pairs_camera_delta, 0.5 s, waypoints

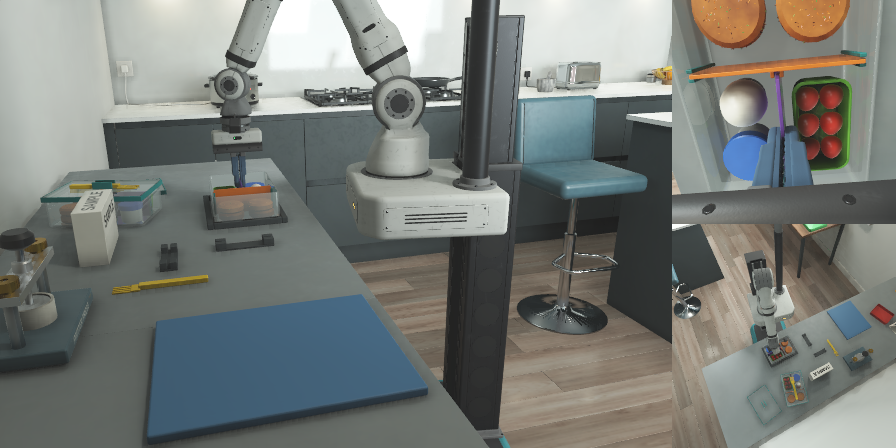R -227 -100 1333, 2 95 32, -97 9 -23, 2. Base. Camera 383, -2 -95 -32

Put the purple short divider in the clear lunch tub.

position x=+0 y=+3 z=+1 grip=+1 | base forward=+0 left=+0 turn_left=+0.0
